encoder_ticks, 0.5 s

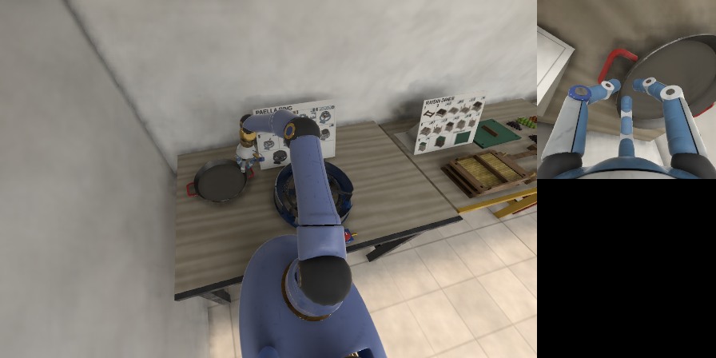R joints 14 68 36 66 -28 56 -80, 643 91 60, -3 18 -98, -14 97 18, 22, tips 0 -19 147, 16 9 146, -16 9 147. Torso joints 594. Base. Camera 11 133 809, 57 -15 -81, -25 -97 0
2204,2818,2455,2797,1733,2682,1142,22,0,-19,147,16,9,146,-16,9,147,594,0,0,2048

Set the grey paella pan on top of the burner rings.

2191,2833,2436,2811,1721,2648,1163,22,0,-19,147,17,9,147,-16,10,147,594,0,0,2048
